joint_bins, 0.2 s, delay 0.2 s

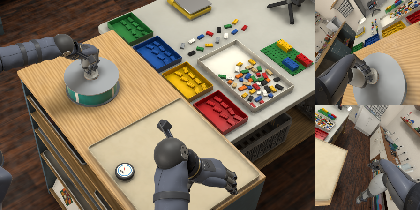R joints 102 13 -74 83 -115 96 -115, 596 5 1167, 0 0 -100, 100 0 0, 96, tips 15 -12 123, 21 106 124, 4 106 125, -13 107 122, -28 104 102. L joints 55 95 -65 79 72 -46 35, 454 716 952, 2 3 -100, -77 -64 -4, 5, tips 16 -34 124, 21 -54 125, 4 -54 125, -12 -50 122, -28 -52 109. Torso joints 679. Camera 250 -602 2218, 22 63 -74, 95 -30 3

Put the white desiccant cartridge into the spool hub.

128 128 128 128 128 128 128 255 128 128 128 128 128 128 128 128 128 128 128 128 128 128 128 127 128 127 128 128 129 129 0 128 128 128 128 129 128 128 128 128 128 128 128 128 128 128 128
